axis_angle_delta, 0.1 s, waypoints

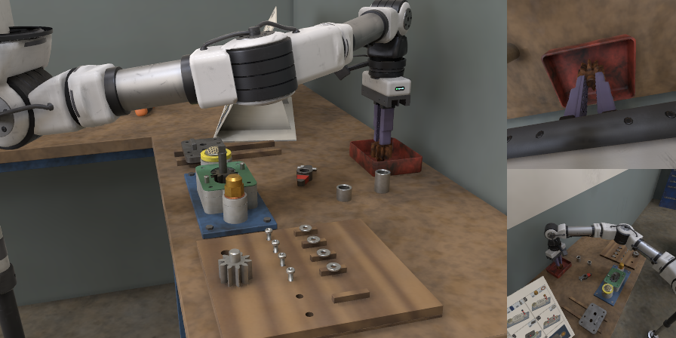R 871 89 58, 0 0 -100, 0 100 0, 13. Base. Camera 400 -822 383, 21 91 -36, 97 -24 -3

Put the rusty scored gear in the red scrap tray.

position: 0.0 0.0 -0.3; rotation: 0.21 -0.09 -0.97 0.1; gripper: 0.0
base: 0.0 0.0 0.0
